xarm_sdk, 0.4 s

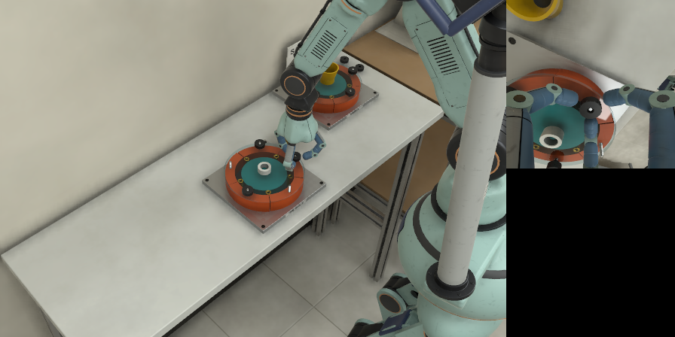R 362 64 894, 0 0 -100, -97 23 0, 34, tips 0 -25 132, 22 13 133, -21 13 133. Base. Camera -186 945 1932, 42 -55 -72, -79 -61 1
arm.set_servo_cartesian([362.3, 64.1, 894.1, 179.8, 0.0, -103.2])
arm.set_gripper_position(206)
arm.move_thumb(0.0, -25.5, 132.2)
arm.move_index(22.0, 12.5, 132.6)
arm.move_middle(-21.4, 12.8, 132.8)
base.move(0.0, 0.0, 0.0)

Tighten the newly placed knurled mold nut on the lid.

arm.set_servo_cartesian([362.2, 63.9, 893.9, 179.8, 0.0, -103.5])
arm.set_gripper_position(40)
arm.move_thumb(0.0, -14.5, 133.4)
arm.move_index(12.0, 6.5, 132.6)
arm.move_middle(-15.0, 9.0, 133.0)
base.move(0.0, 0.2, 0.0)
